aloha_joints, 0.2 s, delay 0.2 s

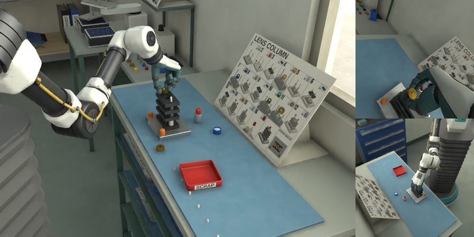R joints 32 3 84 -12 -82 24, 589 -299 1009, 0 0 -100, 89 -45 0, 22, tips 15 26 124, 24 63 126, 6 62 126, -10 40 66, -21 39 59. Torso joints 459. Base. Camera -526 -709 1593, 82 27 -51, 31 -95 1
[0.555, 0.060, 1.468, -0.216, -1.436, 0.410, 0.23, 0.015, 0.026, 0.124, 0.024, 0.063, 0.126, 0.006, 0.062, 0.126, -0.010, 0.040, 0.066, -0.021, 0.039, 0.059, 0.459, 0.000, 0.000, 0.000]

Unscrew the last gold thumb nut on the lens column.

[0.601, 0.294, 1.448, 0.571, -1.475, -0.450, 0.04, 0.016, 0.048, 0.118, 0.022, 0.051, 0.122, 0.006, 0.056, 0.122, -0.010, 0.040, 0.062, -0.020, 0.039, 0.055, 0.459, 0.000, 0.000, 0.000]
